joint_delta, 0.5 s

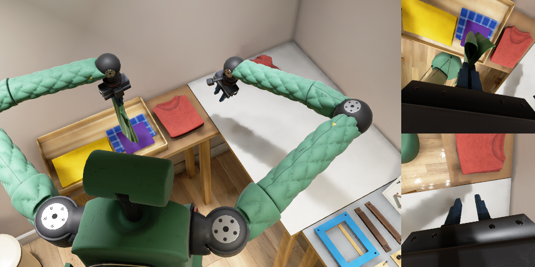R joints 105 49 -112 106 101 -59 -76, 788 -185 222, 11 29 -95, 76 59 27, 30. L joints 100 53 -91 122 -82 93 -72, 644 203 326, 0 0 -100, 63 -78 0, 4. Torso joints 701. Base. Camera -389 -250 1620, 57 8 -82, 8 -100 -4

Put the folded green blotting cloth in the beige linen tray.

R499499499499499501500500 L485585495534479500395499 T502 B500500500
